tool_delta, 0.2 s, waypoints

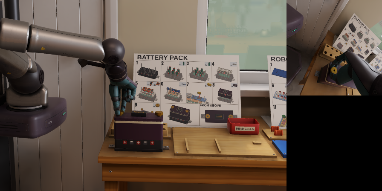R -76 358 1364, 0 100 0, 25 0 97, 15, tips 13 31 124, 23 58 125, 7 63 125, -10 42 56, -22 42 51. Base. Camera 475, 0 22 98, 100 -1 0

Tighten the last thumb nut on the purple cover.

R497500499500500513485t507530487i498486494m498483492r500500500l501499501 B500500500
